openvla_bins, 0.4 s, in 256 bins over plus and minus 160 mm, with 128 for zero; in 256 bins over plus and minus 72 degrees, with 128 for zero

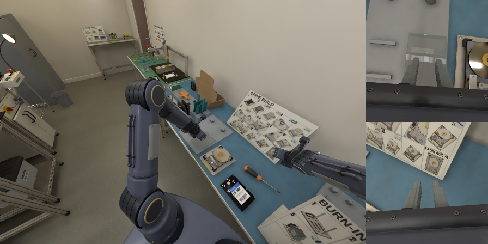R 508 171 640, 30 13 94, 89 33 -33, 20. L 130 88 812, 48 35 80, 54 60 -59, 30. Camera 736, 0 -70 -71

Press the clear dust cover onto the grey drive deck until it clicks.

128 128 128 128 128 128 47 135 143 151 128 128 128 69
